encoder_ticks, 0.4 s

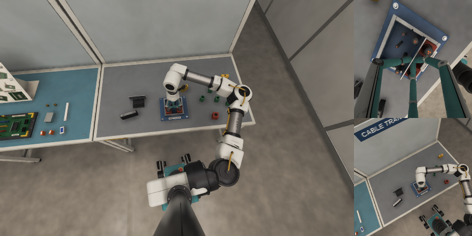R joints 95 38 -84 98 -90 96 68, 516 -92 81, 1 -1 -100, -99 12 -1, 1, tips 0 -9 199, 4 3 200, -5 3 199. Torso joints 305. Base. Camera 95 -20 944, 35 -8 -93, -23 -97 0
3124,2475,1089,3163,1028,3141,2817,1,0,-9,199,4,3,200,-5,3,199,305,0,0,2048

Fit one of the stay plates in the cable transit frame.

3112,2476,1083,3166,1017,3129,2818,0,0,-2,197,-5,-3,196,2,-2,196,305,0,0,2048
